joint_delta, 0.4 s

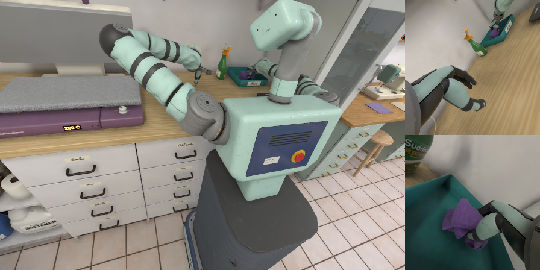R joints 79 50 -62 48 62 -45 53, 777 -352 621, 30 -6 -95, 94 -17 31, 12, tips 13 27 104, 18 51 105, 4 52 106. L joints 119 73 -100 126 73 -52 86, 508 109 729, 19 -9 -98, -88 43 -21, 38, tips 13 -14 104, 18 -64 105, 3 -65 106. Torso joints 209. Base. Camera -316 376 1133, 69 -29 -66, -28 -95 13

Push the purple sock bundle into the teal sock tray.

R495496499496491507503498t500501500i500499499m500500500 L500500500500500500500499t500500500m500500500 B500500500
